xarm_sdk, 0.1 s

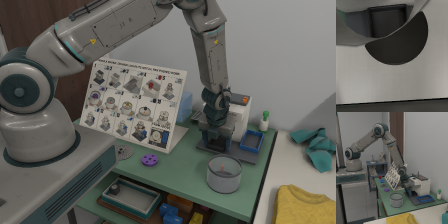R 508 -292 35, 28 0 -96, -1 -100 0, 70. Base. Camera -264 -489 582, 79 40 -47, 45 -89 0
arm.set_servo_cartesian([507.9, -291.9, 35.3, 180.0, -16.1, -0.6])
arm.set_gripper_position(542)
base.move(0.0, 0.0, 0.0)

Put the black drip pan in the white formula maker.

arm.set_servo_cartesian([500.0, -291.9, 39.2, 179.9, -16.1, -0.5])
arm.set_gripper_position(543)
base.move(0.1, 0.0, 0.0)
